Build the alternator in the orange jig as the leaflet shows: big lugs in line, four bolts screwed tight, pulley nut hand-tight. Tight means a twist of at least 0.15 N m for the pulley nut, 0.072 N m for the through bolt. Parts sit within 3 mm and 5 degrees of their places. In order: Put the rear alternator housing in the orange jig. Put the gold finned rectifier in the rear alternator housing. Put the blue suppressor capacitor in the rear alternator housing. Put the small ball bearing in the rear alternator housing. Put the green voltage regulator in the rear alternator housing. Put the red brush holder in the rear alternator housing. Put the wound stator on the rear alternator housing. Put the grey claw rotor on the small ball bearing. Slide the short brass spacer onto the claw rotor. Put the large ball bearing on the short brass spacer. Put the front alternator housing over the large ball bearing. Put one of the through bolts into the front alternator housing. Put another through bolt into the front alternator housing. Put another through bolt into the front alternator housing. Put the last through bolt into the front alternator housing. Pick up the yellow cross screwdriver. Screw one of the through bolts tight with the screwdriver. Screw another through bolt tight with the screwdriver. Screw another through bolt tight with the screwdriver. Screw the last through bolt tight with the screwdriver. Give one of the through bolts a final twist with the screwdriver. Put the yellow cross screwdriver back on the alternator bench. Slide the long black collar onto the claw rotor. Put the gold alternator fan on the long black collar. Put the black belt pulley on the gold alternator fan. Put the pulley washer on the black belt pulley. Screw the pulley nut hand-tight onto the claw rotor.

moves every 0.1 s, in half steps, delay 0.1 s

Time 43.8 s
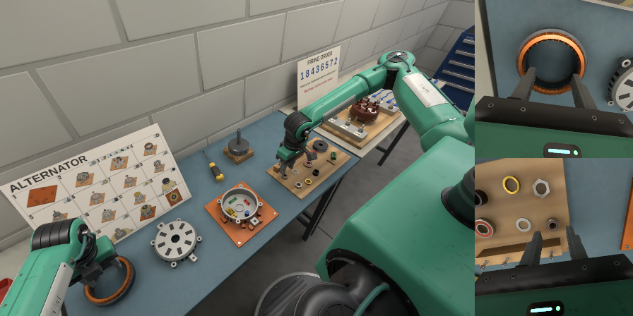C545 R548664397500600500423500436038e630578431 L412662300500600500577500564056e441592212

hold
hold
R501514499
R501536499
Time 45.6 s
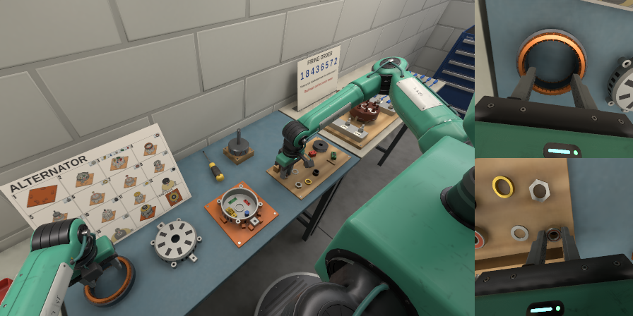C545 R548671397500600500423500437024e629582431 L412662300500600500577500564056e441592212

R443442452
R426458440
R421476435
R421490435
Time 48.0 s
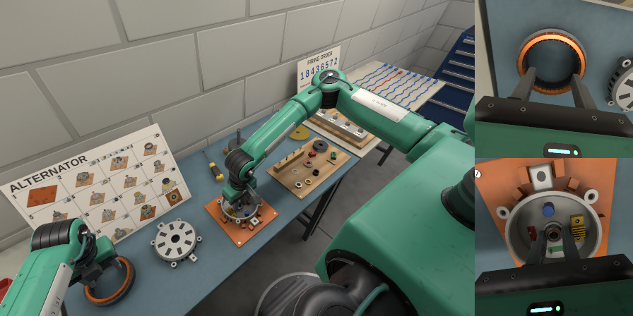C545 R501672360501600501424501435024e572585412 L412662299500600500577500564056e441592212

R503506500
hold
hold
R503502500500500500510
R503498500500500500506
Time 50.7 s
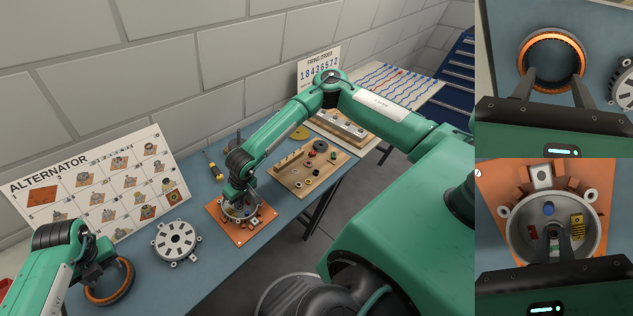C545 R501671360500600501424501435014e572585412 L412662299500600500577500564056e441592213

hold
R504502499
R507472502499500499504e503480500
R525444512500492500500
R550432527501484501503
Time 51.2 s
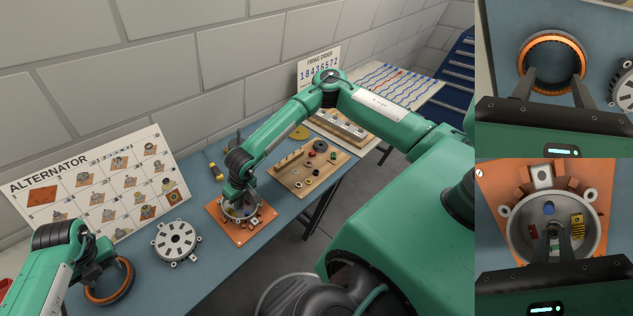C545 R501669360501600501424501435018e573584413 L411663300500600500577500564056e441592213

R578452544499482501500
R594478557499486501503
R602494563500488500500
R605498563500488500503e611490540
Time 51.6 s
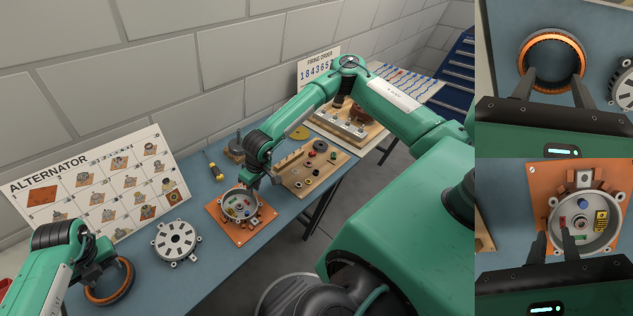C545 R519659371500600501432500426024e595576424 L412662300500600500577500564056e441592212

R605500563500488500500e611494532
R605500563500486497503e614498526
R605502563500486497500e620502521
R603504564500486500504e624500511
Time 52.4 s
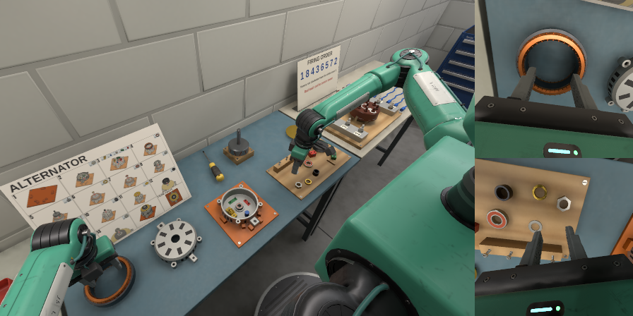C545 R560660397500600500448500414037e643576430 L412662300500600500577500564056e441592212

R605502563501486499500e622510466
R602502563500486500500e623516457
R601502564500488500500e617522451
R603504564501490499505e609524446
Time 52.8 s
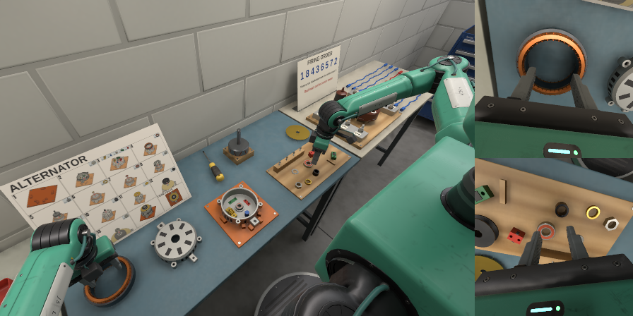C545 R582660411500600500458500409040e671579423 L412662300500600500577500564056e441592212

R599508563501488499500e596526444
R594512557500486500503e580528445
R571512545500486500500
R546514528501486499500
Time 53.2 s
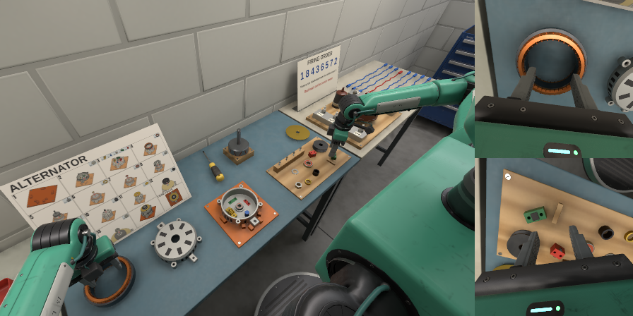C545 R605662426499600499467499406048e696586408 L412662300500600500577500564056e441591213

R522510515501490499500
hold
hold
hold
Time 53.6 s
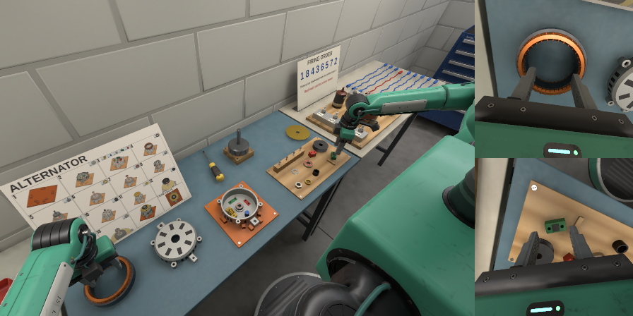C545 R609664429500600500473500404048e698587406 L412662300500600500577500564056e441592213

hold
hold
R500500497
R499500496
hold
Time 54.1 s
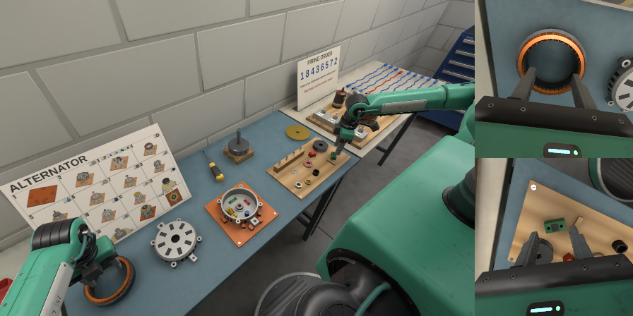C545 R609664428500600500473500404048e698587407 L412662300500600500577500564056e441592213

hold
hold
R504522499
R506544497500498500500
R504544499
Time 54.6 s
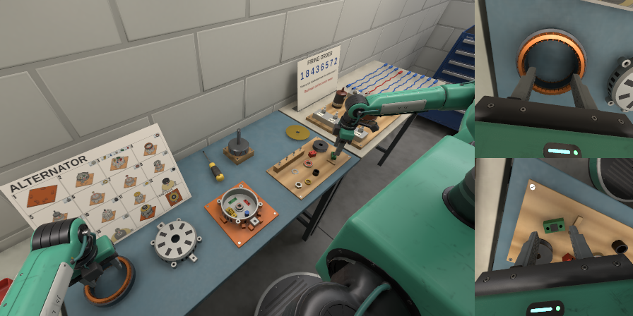C545 R609666428500600500473500404048e697587407 L412662300500600500577500564056e441592213

R501530499
R501516499
hold
hold
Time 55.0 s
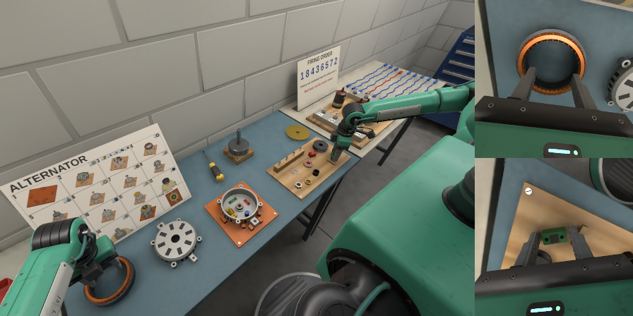C545 R609674428500600500474500404048e696588408 L412662300500600500577500564056e441592213

R501498499500500500460
R501498499500500500460
R501498499500500500460
R501498499500500500490
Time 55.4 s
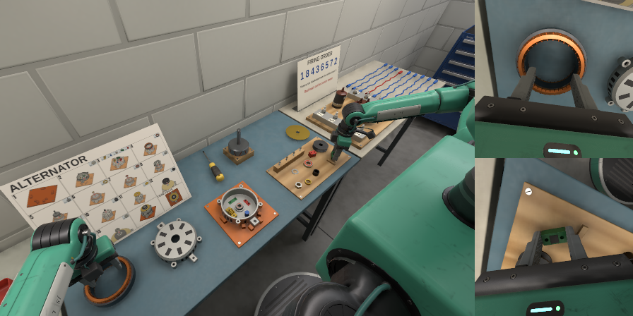C545 R609674428500600500474500404038e696588408 L412662300500600500577500564056e441592213

R501498499500500500490
R501498499500500500490
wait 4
R496470496501506501500
R483440488501510501500
R455434474500514500500
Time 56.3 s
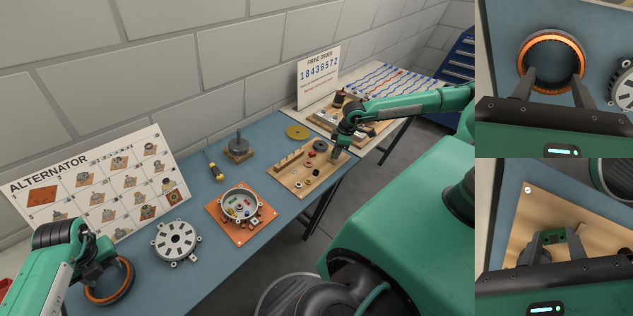C545 R608669427500600500471500404037e696588408 L412662300500600500577500564056e441592213

R426444457499518499500
R406462449499516499500
R401478446500514500500e397468560
R402490444500512500500e388472557
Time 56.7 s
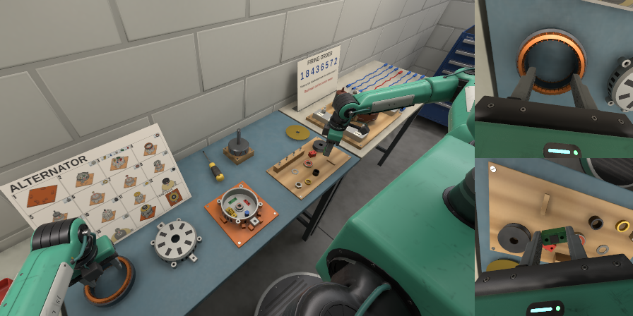C545 R589659417501600500459500409037e680581419 L412662300500600500577500564056e441592213

R402494444500512500500e383476551
R401498443499512501500e375482543
R401498446499514501500e378488534
R401498446499514501500e375490526
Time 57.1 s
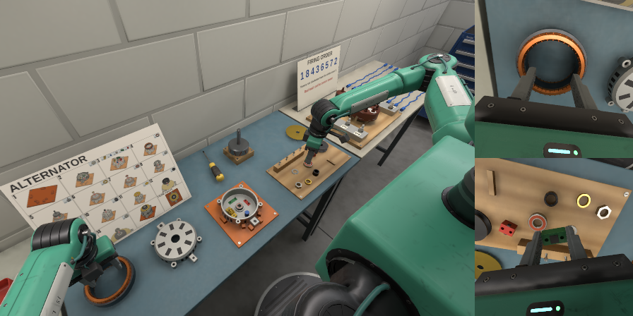C545 R570658407501600500451501413037e660578427 L412662300500600500577500564056e441592213

R402498444500514503500e371494516
R402498444501514501500e373496509
R401498446500514500500e373498500
R402500447499512501500e379500492
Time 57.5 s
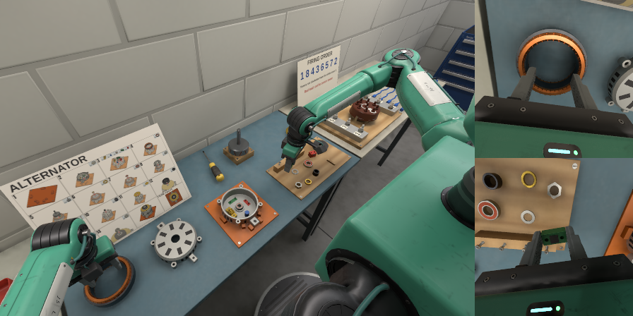C545 R548658395501600500442501418037e632576431 L412662300500600500577500564056e441592212

R401498446499512501500
R401498446501512501500
R401500446501512501500
R401500446500512503500
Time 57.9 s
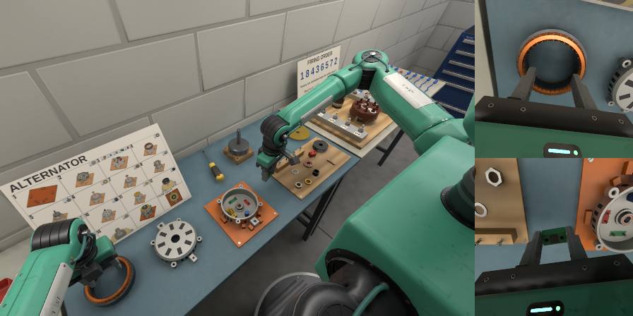C545 R525658383501600500435501424037e606576427 L412662300500600500577500564056e441592212

R402500447499510501500
R405504447500510500500e399508453
R412506452501512501500
R433510462501514501500
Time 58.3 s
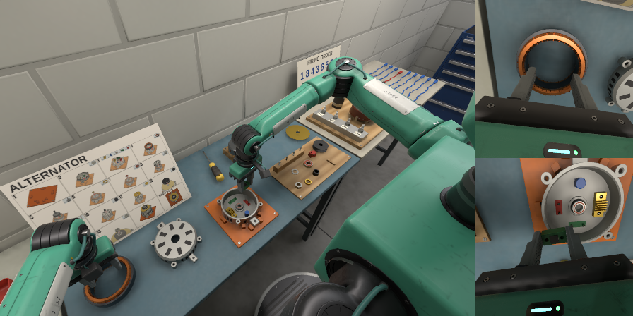C545 R502660370501600500428501430037e579579416 L412662300500600500577500564056e441592212

R458514477499514501500
R483510491
hold
R503498500501500501500
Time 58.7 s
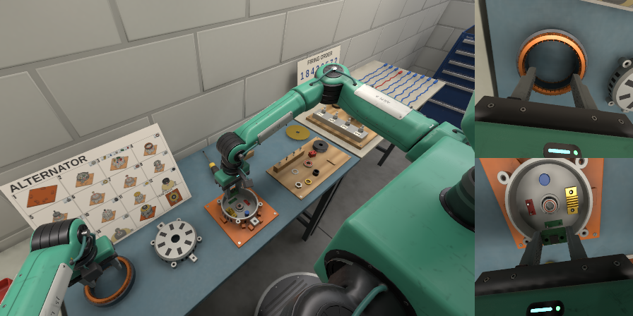C545 R496662367501600500424500435037e573581413 L412662300500600500577500564056e441592212

hold
hold
hold
hold
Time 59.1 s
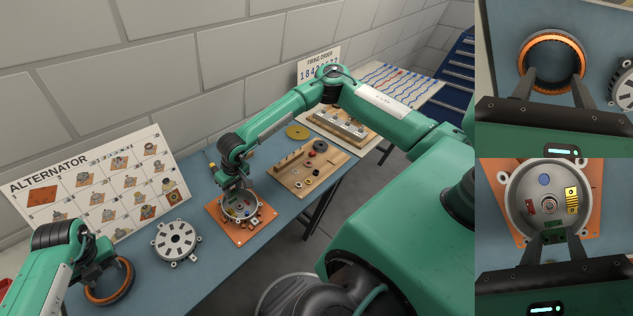C545 R495662367500600500424500435037e573581413 L412662300500600500577500564056e441592212

R504496502
R506496503
hold
hold
hold
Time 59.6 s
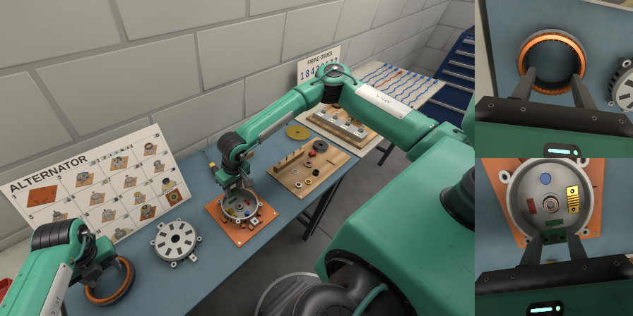C545 R496662367500600500424500435037e574581413 L412662300500600500577500564056e441592212

R503512497
R503526497499502499500
R503530497
R501528499
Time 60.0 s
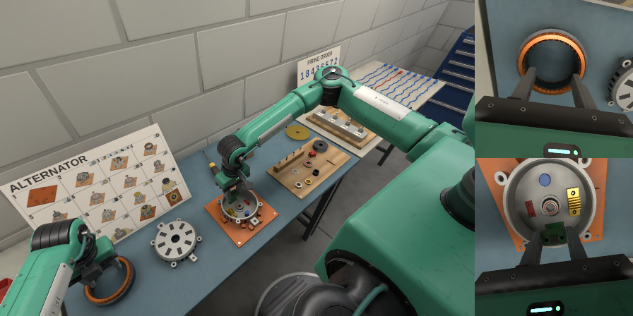C545 R496665367501600500423501436037e573582413 L412662300500600500577500564056e441592212

R503524497
R503516497
R503510500
R503508500
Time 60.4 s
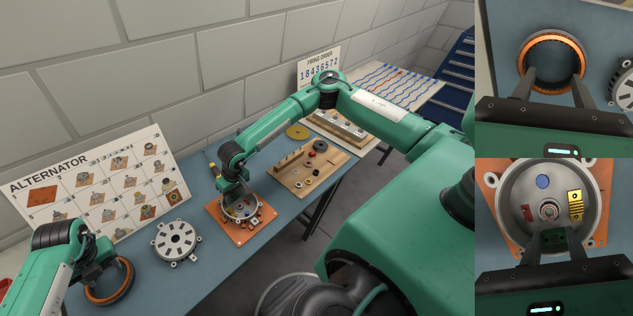C545 R496670367501600500423501436037e572586412 L412662300500600500577500564056e441592212

R503508500
R503510500
hold
hold
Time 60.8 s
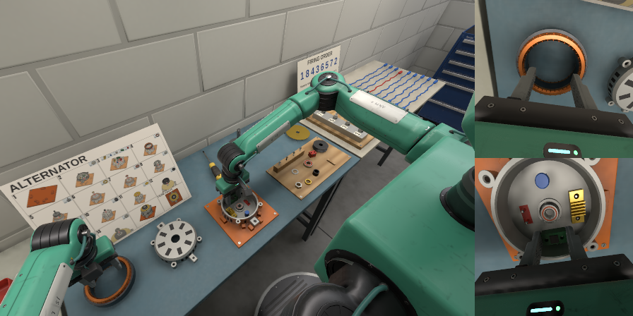C545 R496672367501600500423501436037e572587412 L412662300500600500577500564056e441592212

R503502497500500500510
R503502497500500500503
R503496500
R503468500
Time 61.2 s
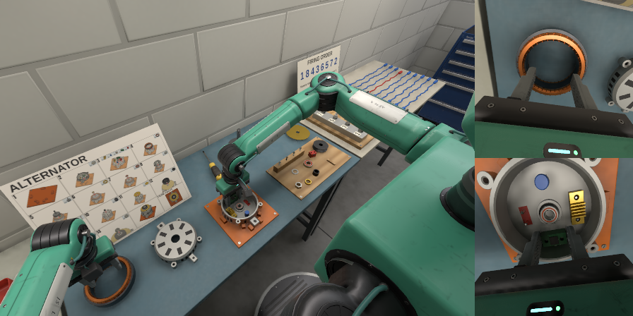C545 R496672367501600500423501436040e572587412 L412662300500600500577500564056e441592212

R507444502
R529436519500506500500
R554442536500512500500
R578458553500512500500
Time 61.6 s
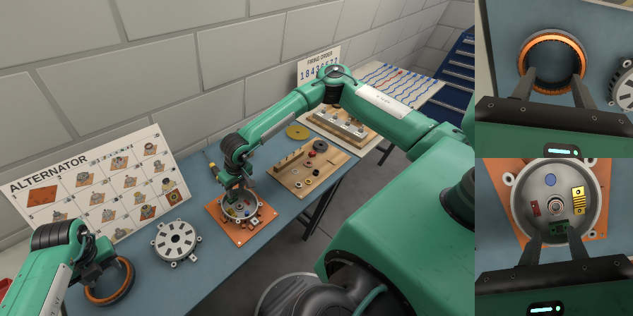C545 R499662369501600500422500438040e576582414 L412662299500600500577500564056e441592212

R591476563500510500500
R593490566500508500500e594484540
R595496564500506500500
R596498563500506500500
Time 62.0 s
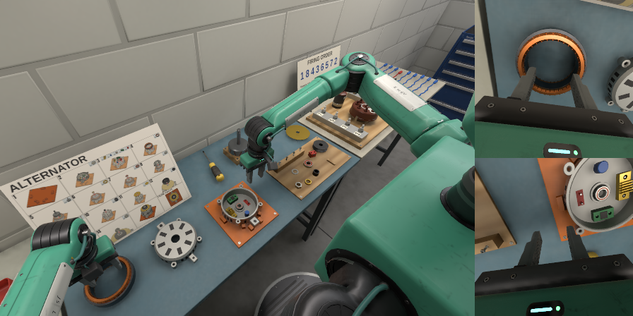C545 R518658383500600500417500444040e595576424 L412662300500600500577500564056e441592212

R595498564500508500500
R596498566501510499500
R595498564501510499500e606496512
R595500564500508500500e607498505
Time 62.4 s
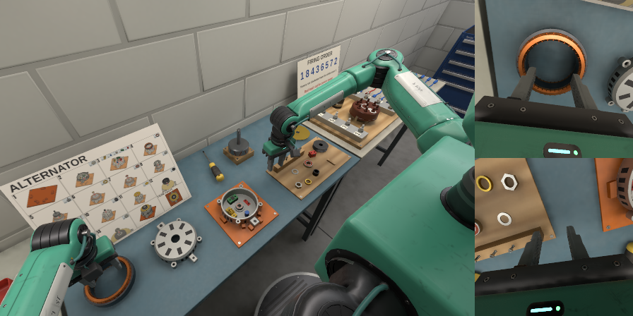C545 R538657397500600500414500449040e619576430 L412662300500600500577500564056e441592212

R595498564500508500500e610504499
R595500564500508500500e606508492
R595500564501508499500e604508487
R593502566501508499500e604508481
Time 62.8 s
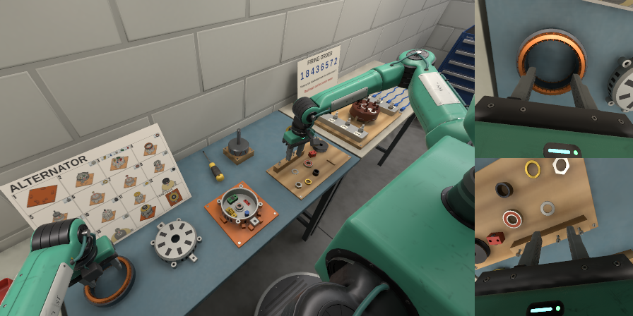C545 R559658411500600500411500454040e644576430 L412662300500600500577500564056e441592212

R593504566500508500500
R591512563500508500500
R585518557500510500497
R561524541501510499500
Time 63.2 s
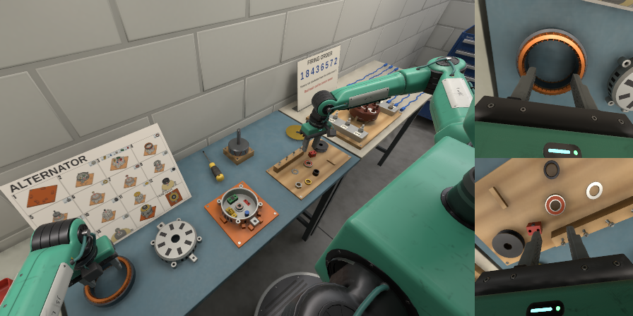C545 R578660425500600500408500460040e667579425 L412662300500600500577500564056e441592212

R533526523501508499500
R514518509
R504506502500502500500
R501498499
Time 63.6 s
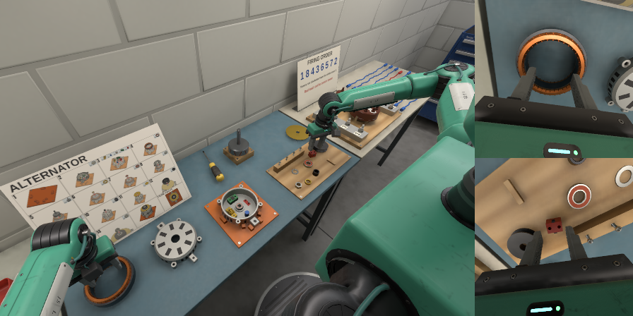C545 R585664430500600500407500464037e675583422 L412662300500600500577500564056e441592212

hold
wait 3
R500500497
hold
hold
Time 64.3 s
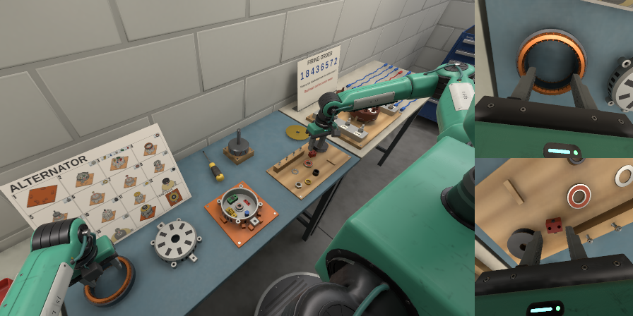C545 R585664430500600500406500465037e674583422 L412662300500600500577500564056e441592212

R501498499
hold
R501510499e490496504
R500532500500498500500
R501542501
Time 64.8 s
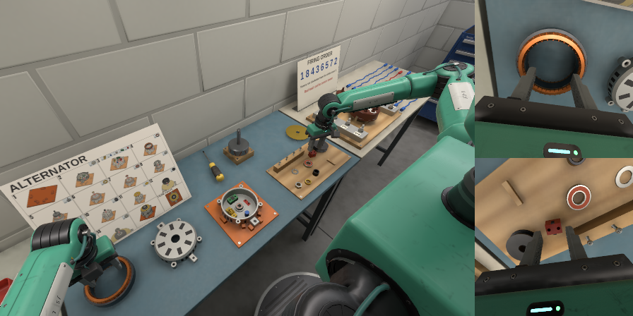C545 R584667430500600500407500464037e673583422 L412662300500600500577500564056e441592212

R503538500
R501522499
R503510497
hold
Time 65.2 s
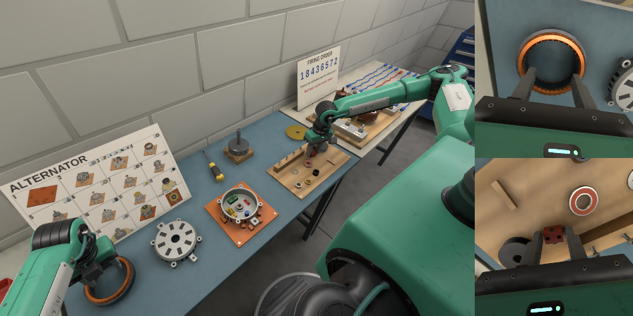C545 R584673430500600500407500464037e672585423 L412662300500600500577500564056e441592212

hold
R503498500500500500463
hold
hold
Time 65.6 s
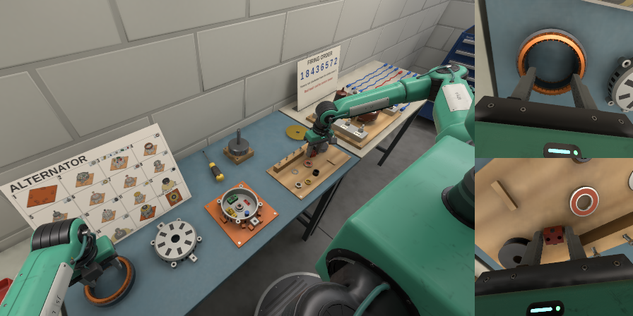C545 R585673430501600500407500464028e672585423 L412662300500600500577500564056e441592212

R501498499
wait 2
R497468497501482501500
R490438490501464501500
R469424471500446500500
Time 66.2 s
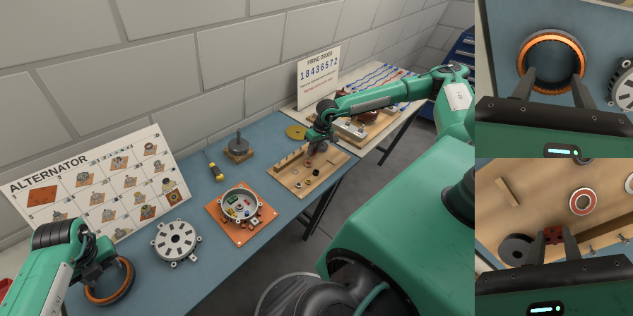C545 R584669429500600500410500456027e672584423 L412662300500600500577500564056e441592212

R447430454499434499500e447464517
R426446438499432499500e422464525
R417466428500440500500e406472526
R412482423500448500500e393480525
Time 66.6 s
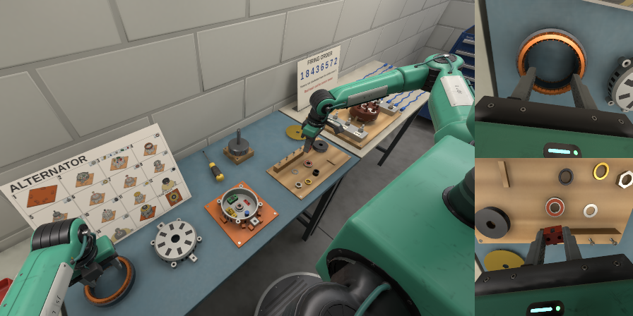C545 R571656419501600500440500420027e663577425 L412662300500600500577500564056e441592212

R411490422500452500500e388486522
R411496422499452501500e381492515
R411498422499448501500e380492507
R412500423500448503500
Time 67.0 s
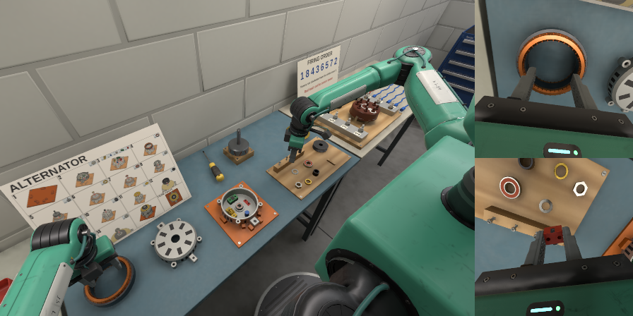C545 R551654402501600500473501404027e639573430 L412662300500600500577500564056e441592212

R411500422500448503500
R411500422500452500500
R411500425500456500500
R411502425499458501500e386504471
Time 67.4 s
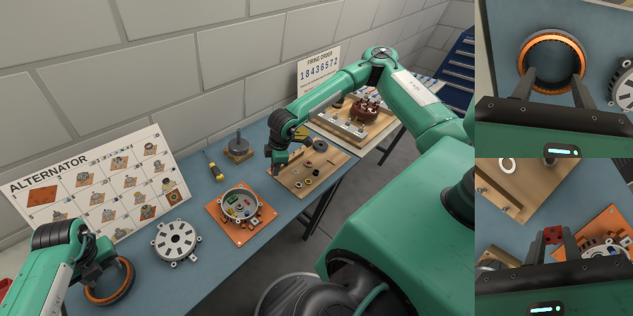C545 R529654383502600501514501401027e607574427 L412662300500600500577500564056e441592212

R414506425500456503500
R419516430500448503500
R431526439500440503500
R458526462500450500500
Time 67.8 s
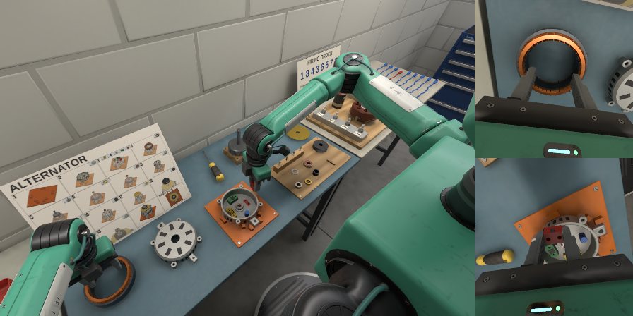C545 R511658368501600501551500414027e585578419 L412662299500600500577500564056e441592212

R485520484500466500500
R497510497500482503500
R503502500
hold
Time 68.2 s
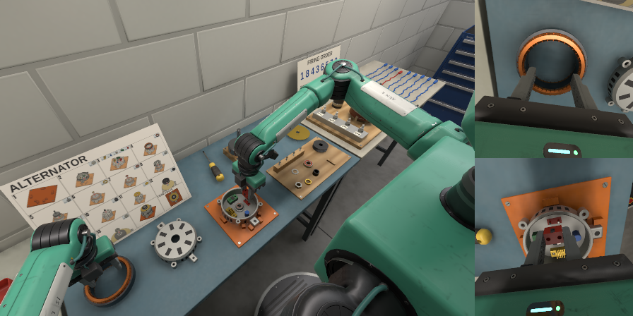C545 R508661366500600501564501424027e582580418 L412662300500600500577500564056e441592212

hold
R503512500
R503524500500500497500
R503530500
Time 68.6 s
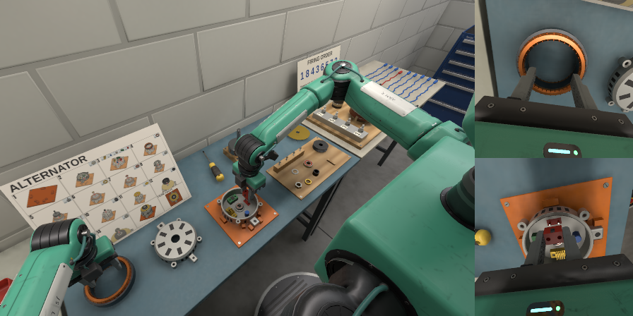C545 R508664366501600501564500423027e581582418 L412662299500600500577500564056e441592212

R503530500500500500500
R504524499
R504516499
R501510499
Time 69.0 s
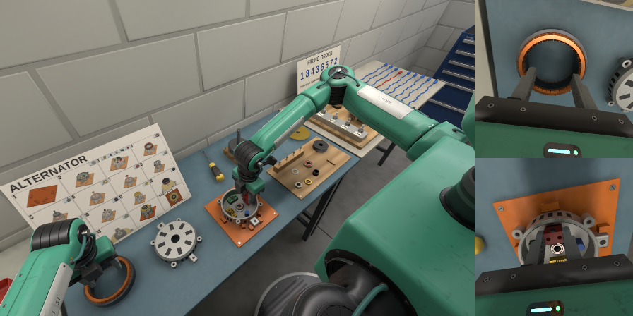C545 R508669366501600501564500423027e580584418 L412662300500600500577500564056e441592212

R501508499
R503508500
R503510500
R503508500
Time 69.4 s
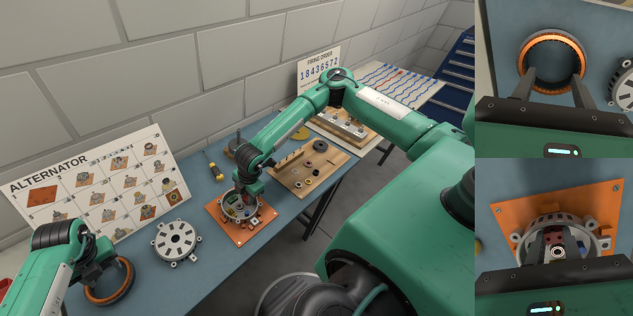C545 R508671366501600501564500423027e580586417 L412662300500600500577500564056e441592212

hold
hold
R501500499500500500510 L499526499
R501496499500500500503 L496550496
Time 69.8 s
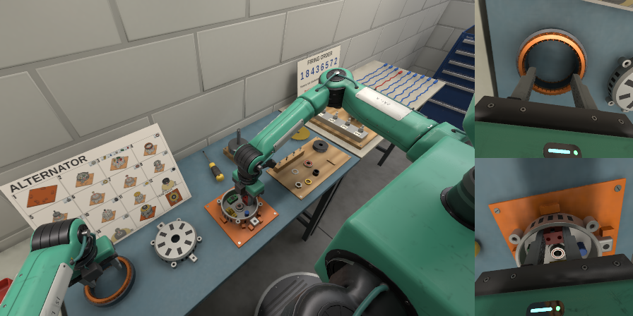C545 R508672366501600501564500424027e580586417 L412663300500600501577500564056e441592212

R503472500 L497548497
R503442503 L501532499500500500540
R501422521 L504516499499500501540
R498416544e529452511 L504506499499500501540
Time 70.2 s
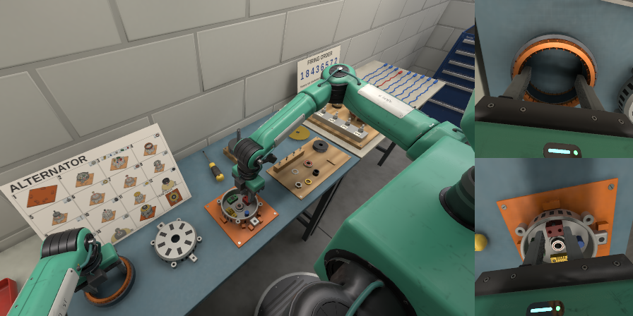C545 R508662368501600501564500424030e582581418 L411672299500600500577500564072e440593214

R494426572 L504506499
R491438592 L504508499
R491452603
R489458610500500500503
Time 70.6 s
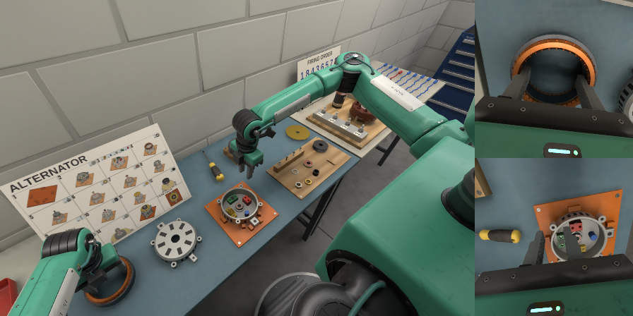C545 R506649383501600501564500423030e588575421 L411672299500600500577500564072e440593214

R489464607
R488466609
R489466610
R491468609
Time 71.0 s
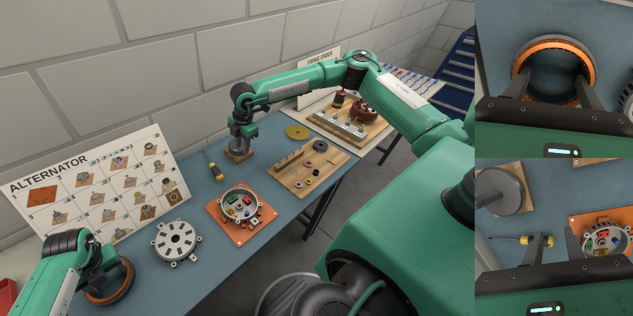C545 R504641406501600500564499424033e595574423 L411672299500600500577500564072e440593214

R491472609
R489478602
R493488576501502501500
R496498551e487500495
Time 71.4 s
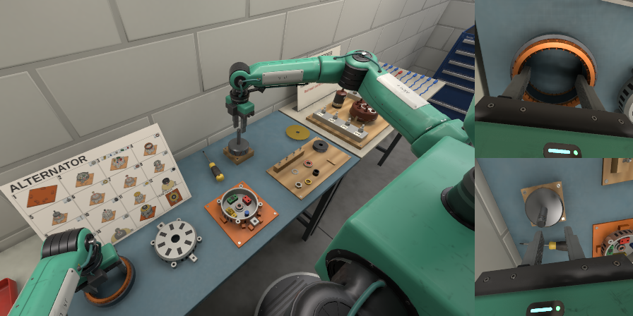C545 R501636429501600500564499423033e595575423 L411672299500600500577500564072e440593214

R498502524
hold
R501498499
R503498500
